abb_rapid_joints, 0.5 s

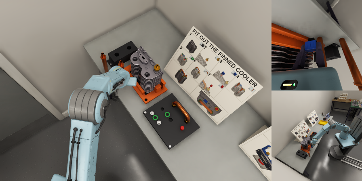R joints -11 54 -7 89 17 23 -31, 697 82 67, 32 8 -94, -22 98 1, 27. Torso joints 577. Base. Camera 233 -139 1081, 40 12 -91, 30 -95 0
MoveAbsJ [-11.1,53.6,-7.3,88.6,17.4,23.2,-31.4], vmax, fine, tool0;
g_MoveTo 26.8;
Set_torso [577.2];
Set_base [0.0,0.0,0.0];

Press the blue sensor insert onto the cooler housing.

MoveAbsJ [-24.7,48.3,-26.2,83.6,13.1,41.9,-14.3], vmax, fine, tool0;
g_MoveTo 0.5;
